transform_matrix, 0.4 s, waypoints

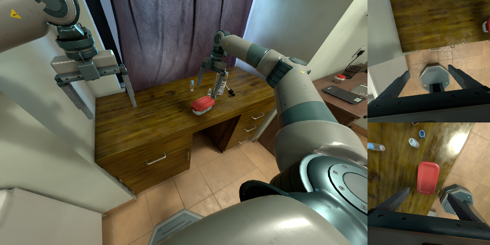R 678 -463 942, -3 21 -98, -98 -21 -1, 128. L 521 39 1084, 0 0 -100, 0 -100 0, 128. Camera 128 -37 1352, 62 -30 -73, -44 -90 0
right matrix: 0.203 -0.979 -0.033 0.678 -0.956 -0.205 0.211 -0.463 -0.213 -0.011 -0.977 0.942; gripper: 0.128
left matrix: 1.000 0.001 -0.002 0.521 0.001 -1.000 0.002 0.039 -0.002 -0.002 -1.000 1.084; gripper: 0.128

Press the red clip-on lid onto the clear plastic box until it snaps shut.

right matrix: 0.203 -0.979 -0.036 0.671 -0.955 -0.206 0.212 -0.464 -0.215 -0.008 -0.977 0.960
